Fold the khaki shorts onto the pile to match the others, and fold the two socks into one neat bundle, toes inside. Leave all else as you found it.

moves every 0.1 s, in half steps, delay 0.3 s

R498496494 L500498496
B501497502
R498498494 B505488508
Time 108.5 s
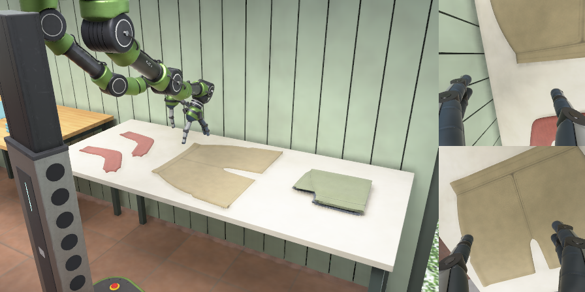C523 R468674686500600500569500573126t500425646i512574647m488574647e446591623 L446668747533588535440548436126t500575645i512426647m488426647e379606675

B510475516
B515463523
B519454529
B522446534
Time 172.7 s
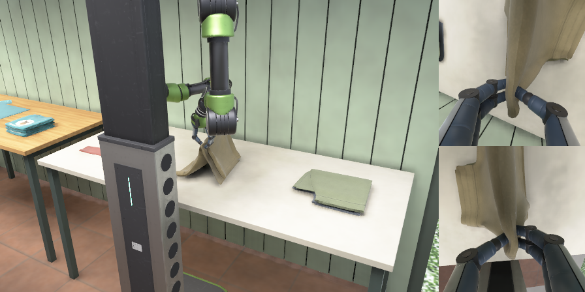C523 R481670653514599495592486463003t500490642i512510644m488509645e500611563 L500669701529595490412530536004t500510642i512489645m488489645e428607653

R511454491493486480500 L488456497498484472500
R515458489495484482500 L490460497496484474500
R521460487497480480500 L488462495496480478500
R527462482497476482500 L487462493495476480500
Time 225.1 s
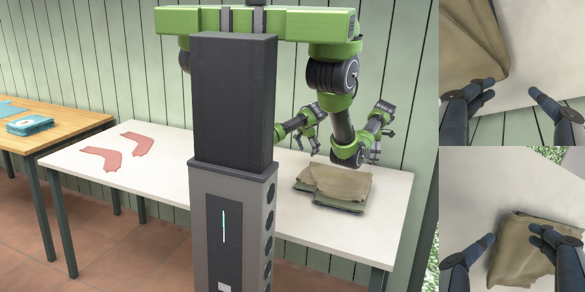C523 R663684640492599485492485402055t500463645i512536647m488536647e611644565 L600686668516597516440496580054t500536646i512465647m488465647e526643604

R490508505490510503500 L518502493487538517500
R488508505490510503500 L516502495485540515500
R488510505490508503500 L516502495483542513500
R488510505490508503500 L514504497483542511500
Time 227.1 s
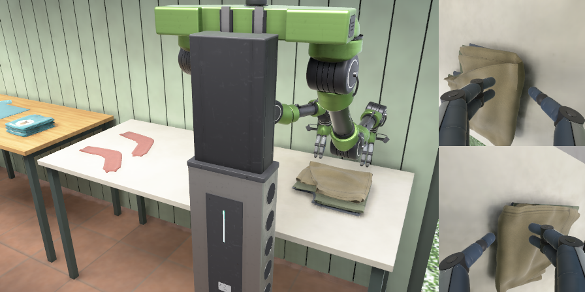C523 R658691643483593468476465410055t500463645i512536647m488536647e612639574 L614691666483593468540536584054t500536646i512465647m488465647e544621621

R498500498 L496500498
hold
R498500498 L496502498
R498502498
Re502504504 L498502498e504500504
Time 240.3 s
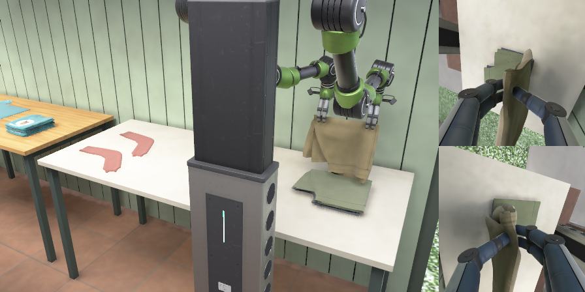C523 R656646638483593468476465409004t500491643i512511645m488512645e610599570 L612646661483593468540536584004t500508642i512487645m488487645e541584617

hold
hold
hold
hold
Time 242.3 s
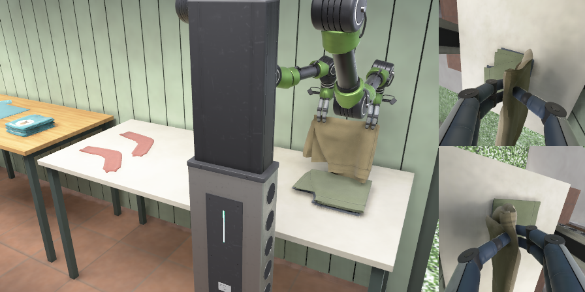C523 R656646638483593468476465409004t500491643i512511645m488512645e610599570 L612646661483593468540536584004t500508642i512487645m488487645e541584617

R480496467 L480496469502500498500
R475498458502500498500 L473498458504500498500
R470498448502500498500 L469500450504500498500
R468498442504500496500 L464498442504500498500
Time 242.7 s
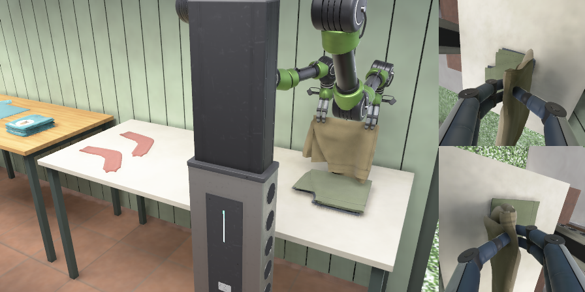C523 R655645636484594469476466409004t500491643i512511645m488512645e609600568 L611645659484594469540535584004t500508642i512487645m488487645e539587615

R466498438 L464498440504500498500
R466498438504500496500 L464498436
R466498438 L464500438504500500500
R466500440502498498500 L464500440504500500500
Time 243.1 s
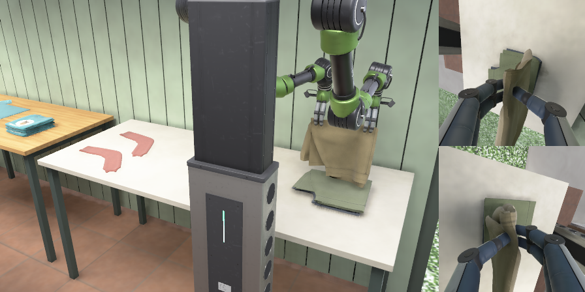C523 R650645627486595471475468409004t500491643i512511645m488512645e604605560 L606646650485595471541533585004t500508642i512487645m488487645e533594609

R466500440502498498500 L462498440504500498500
R466500440504498496500 L464498440504500498500
R466500440504500496500 L464498438504502498500
R464500440504500496500 L464498438
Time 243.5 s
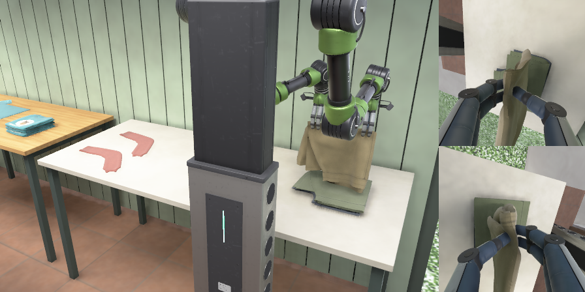C523 R645646616488595473475470408004t500491643i512511645m488512645e597610550 L600646639486595474541530586004t500508642i512487645m488487645e525602601

R464500438 L464498438504500498500
R464498438502500496500 L464498438
R466498438502500496500 L466498438504500498500
R464498438504500496500 L464500438504500498500
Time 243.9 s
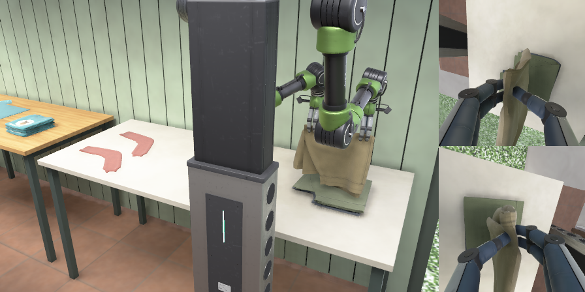C523 R639646606490596475474473407003t500491643i512511645m488512645e589613540 L594646628488596476542527587004t500509642i512487645m488487645e517607595

R464498436 L464502440504500498500
R464496438504498498500 L464502442504500500500
R468496442 L466500444504500500500t500482491
R472498450502500496500 L470500450
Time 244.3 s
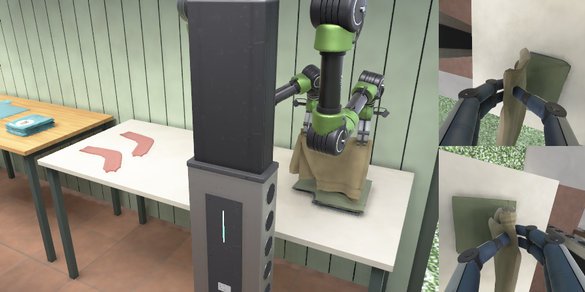C523 R633646595492597477474476407003t500491643i512511645m488512645e581614529 L589646618489597479542524587004t500509642i512487645m488487645e509610589

R477498457502500496500 L475500460502500498500
R482498467 L482498471i500517492
R486498477 L487498479502500500500
hold
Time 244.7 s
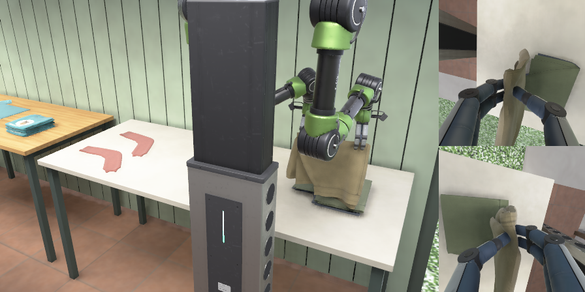C523 R628646585494598479474478406003t500491643i512511645m488512645e573614520 L583646608490598481542522588004t500509642i512487645m488487645e502612585

R496498494 L496498494
hold
hold
hold
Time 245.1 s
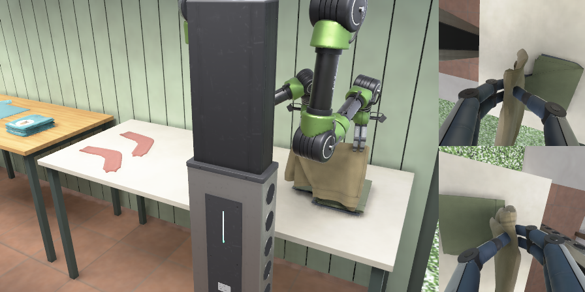C523 R626646581495598479474479406003t500491643i512511645m488512645e568613515 L582646605490598482543521588004t500509642i512488645m488487645e499613583

hold
hold
hold
hold
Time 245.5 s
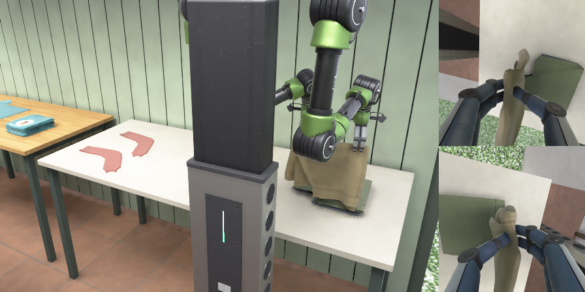C523 R626646581495598479474478406003t500491643i512511645m488512645e568613515 L582646605490598482542521588004t500509642i512488645m488487645e499613583

hold
hold
hold
hold
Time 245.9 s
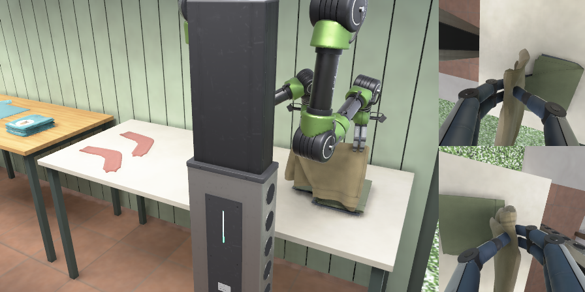C523 R626646581495598479474478406003t500491643i512511645m488512645e568613515 L582646605490598482543521588004t500509642i512488645m488487645e499613583

hold
hold
hold
hold
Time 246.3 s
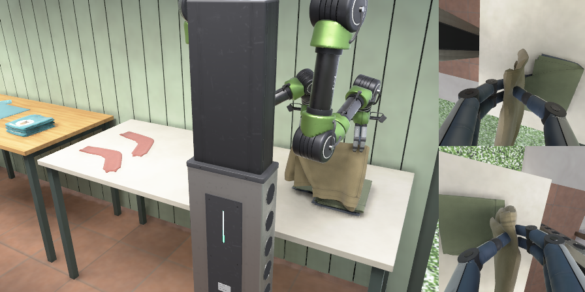C523 R626646581495598479474478406003t500491643i512511645m488512645e568613515 L582646605490598482542521588004t500509642i512488645m488487645e499613583

hold
hold
hold
hold
hold
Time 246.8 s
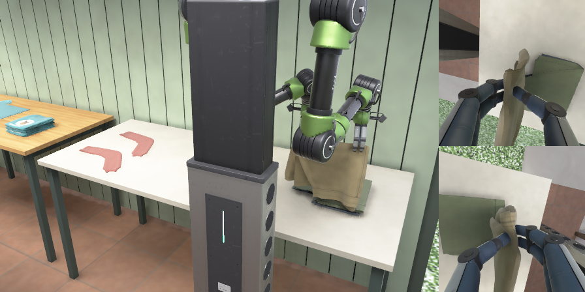C523 R626646581495598479474478406003t500491643i512511645m488512645e568613515 L582646605490598482542521588004t500509642i512488645m488487645e499613583

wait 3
R500504498 L498504498
R500510500 L500512500
R502522502 L502522502500502498500
R502530504 L504530504
R505538508 L503538508
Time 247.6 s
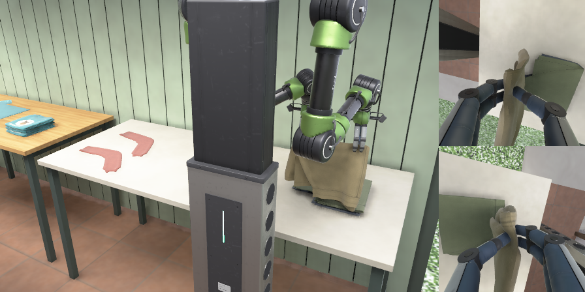C523 R626646581495598479474478406003t500491643i512511645m488512645e568613515 L582646605490598482542521588004t500509642i512488645m488487645e499613583

R507542514500500500500 L503542514498500500500
R509544519 L507542520
R512542523498500500500 L510540523
R516538525 L514540527498500500500
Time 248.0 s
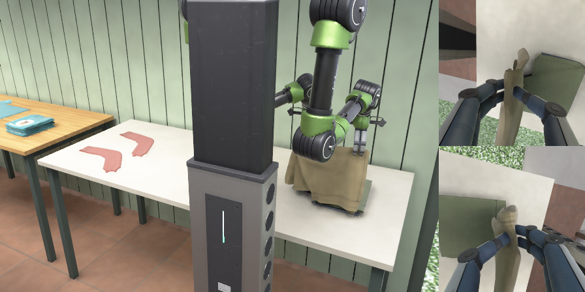C523 R627651582495598479474478406003t500491643i512511645m488512645e568613515 L583651605490598482543521588004t500509642i512488645m488487645e498613583

R518536527498500500500 L514538529
R516536529498500502500 L514536529498500502500
R516536531 L512534529
R514536531498500502500 L514534531498500502500
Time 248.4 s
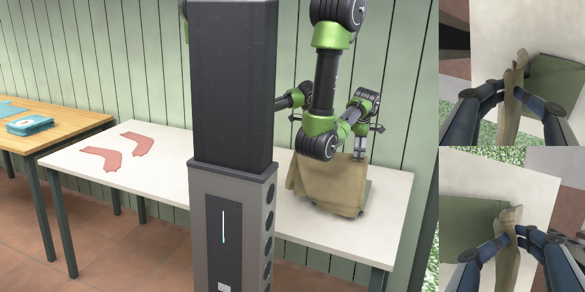C523 R629659586494597478474477406003t500491643i512511645m488512645e571613518 L585659609490597480543522587004t500509642i512488645m488487645e500613584

R514534531498500500500 L516532533498500500500
R516534531498500500500 L516532535496500500500
R516532531498500500500 L518530535
R516528529498500502500 L514528531498500500500
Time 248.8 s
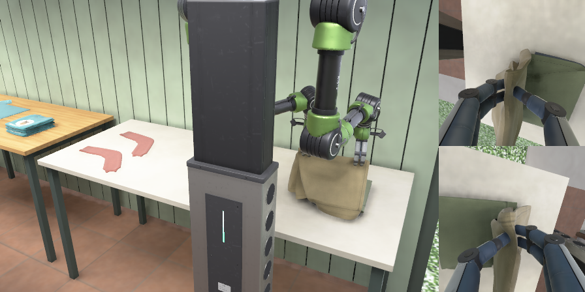C523 R632666592493597476474475407003t500491643i512511645m488512645e575614523 L588666615488597479543524587004t500509642i512488645m488487645e504612586

R512524527496500502500 L514524527498500502500
R509516521 L509518521
R505510514 L507512516498500500500
R502504506 L501506508
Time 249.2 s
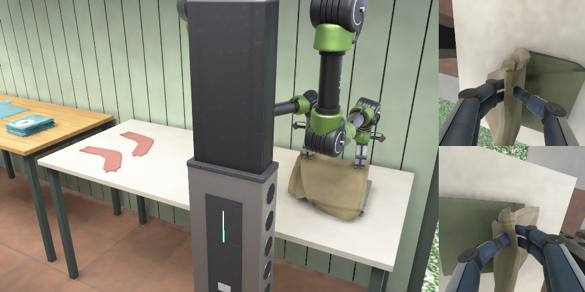C523 R635672597492596475475473407003t500491643i512511645m488512645e580614528 L591672621488596477543526586004t500509642i512487645m488487645e509610589

hold
hold
L498498500
hold
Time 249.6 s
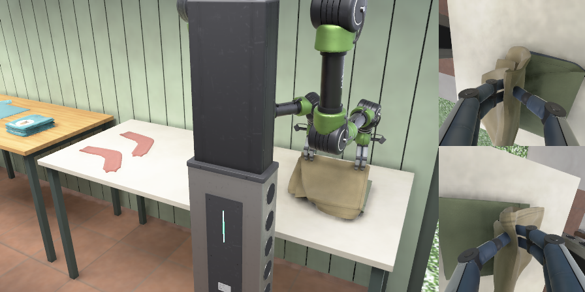C523 R637675600491596473475472407003t500491643i512511645m488512645e583614531 L593675624487596475543528586004t500509642i512487645m488487645e512609591

hold
hold
Re502508502 Le500508500
Re502514502 L496496498e500514500
